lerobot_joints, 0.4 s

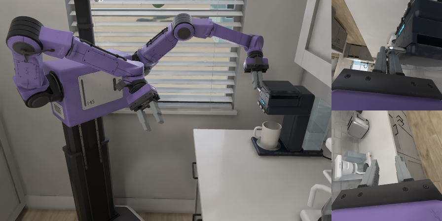R joints 146 12 58 116 55 89 135, 512 -45 314, 79 -24 -57, -59 -54 -60, 40. L joints 138 14 -51 72 -142 102 37, 562 503 311, 51 -50 -70, 70 71 1, 10. Torso joints 845. Camera 1081 -520 727, -66 61 -44, 68 73 0
{"right_j1.pos": 145.8, "right_j2.pos": 12.0, "right_j3.pos": 58.1, "right_j4.pos": 115.6, "right_j5.pos": 54.7, "right_j6.pos": 88.6, "right_j7.pos": 135.4, "right_grip.pos": 43, "left_j1.pos": 138.0, "left_j2.pos": 14.1, "left_j3.pos": -51.2, "left_j4.pos": 72.2, "left_j5.pos": -142.1, "left_j6.pos": 102.3, "left_j7.pos": 36.9, "left_grip.pos": 10, "t1.pos": 845.0}

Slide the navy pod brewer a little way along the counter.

{"right_j1.pos": 144.5, "right_j2.pos": 9.1, "right_j3.pos": 58.7, "right_j4.pos": 118.4, "right_j5.pos": 47.8, "right_j6.pos": 79.6, "right_j7.pos": 131.5, "right_grip.pos": 35, "left_j1.pos": 140.7, "left_j2.pos": 10.0, "left_j3.pos": -50.9, "left_j4.pos": 79.2, "left_j5.pos": -141.3, "left_j6.pos": 100.8, "left_j7.pos": 35.3, "left_grip.pos": 0, "t1.pos": 844.2}
